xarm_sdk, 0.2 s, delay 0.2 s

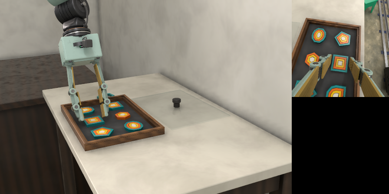R 901 -73 44, 0 -44 -90, -100 0 0, 63. Camera 647 -1132 459, 36 87 -33, 92 -39 -3
arm.set_servo_cartesian([901.4, -73.0, 44.3, -179.8, -26.2, -90.0])
arm.set_gripper_position(304)

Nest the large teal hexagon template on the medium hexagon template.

arm.set_servo_cartesian([917.2, -40.9, 76.6, -180.8, -22.6, -88.0])
arm.set_gripper_position(328)
